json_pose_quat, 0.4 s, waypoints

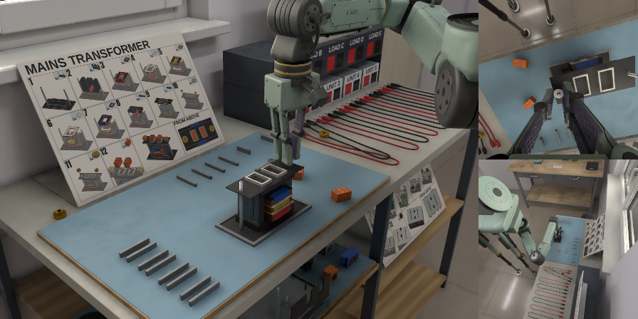R 518 54 126, 0 0 -100, 39 92 0, 15. Base. Camera 128 784 512, 51 -74 -44, -82 -57 0
{"arm": {"position": [0.518, 0.054, 0.126], "rotation": [0.001, -0.198, -0.980, 0.002], "gripper": 0.015}, "base": [0.000, 0.000, 0.000]}

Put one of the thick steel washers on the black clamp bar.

{"arm": {"position": [0.518, 0.054, 0.117], "rotation": [0.000, -0.198, -0.980, 0.002], "gripper": 0.000}}
